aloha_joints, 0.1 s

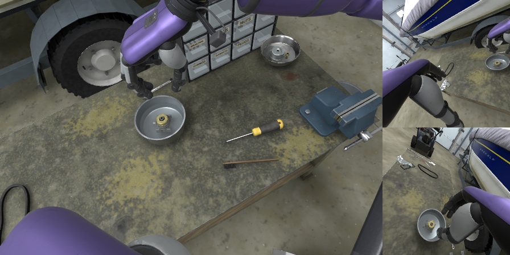R joints 37 51 -24 94 58 -70 -1, 825 -537 227, 0 0 -100, 94 34 0, 53, tips 26 42 218, 42 121 219, 11 122 219, -17 71 116, -37 69 104. L joints 77 -1 -66 105 37 -117 80, 650 -128 445, 0 0 -100, -100 0 0, 168, tips 26 18 216, 37 -182 218, 7 -183 219, -22 -184 213, -49 -181 180. Torso joints 453. Camera 560 -166 771, 23 -43 -87, -95 -29 -11
[1.345, -0.016, -1.153, 1.831, 0.648, -2.040, 1.400, 1.00, 0.026, 0.018, 0.216, 0.037, -0.182, 0.218, 0.007, -0.183, 0.219, -0.022, -0.184, 0.213, -0.049, -0.181, 0.180, 0.644, 0.882, -0.411, 1.649, 1.018, -1.215, -0.016, 0.31, 0.026, 0.042, 0.218, 0.042, 0.121, 0.219, 0.011, 0.122, 0.219, -0.017, 0.071, 0.116, -0.037, 0.069, 0.104, 0.453]

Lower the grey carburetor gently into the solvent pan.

done
